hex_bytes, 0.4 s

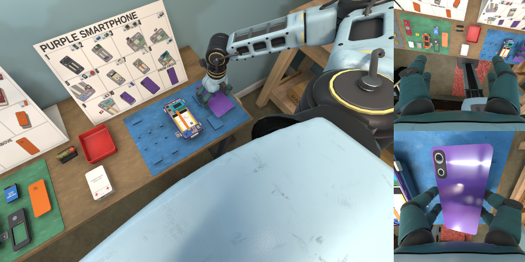R 62 586 426, 0 100 0, 84 -1 54, 64, tips 19 -43 131, 19 37 127, -19 38 128, -19 -42 131. L -428 143 169, 0 100 0, 76 0 65, 112, tips 19 66 131, 19 -66 131, -19 -66 131, -19 66 131. Base. Head -40 64. Camera 1460, 0 90 44, 100 0 0

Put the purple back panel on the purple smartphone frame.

7E83E17727F78018016C78007DE7D98008638218008628158007BC7DA800800800800800800000800800800800800800800800800800800800800800800800800
